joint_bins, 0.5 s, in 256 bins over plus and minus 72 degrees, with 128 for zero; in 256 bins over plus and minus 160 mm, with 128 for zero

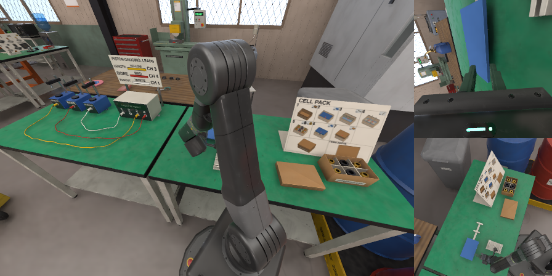R joints -70 36 103 80 -37 40, 369 418 51, 77 36 -53, -47 -23 -85, 26. Torso joints 405. Base. Camera -103 52 602, 59 44 -68, 60 -80 0

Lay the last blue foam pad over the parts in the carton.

131 136 123 122 129 133 59 128 128 128 128
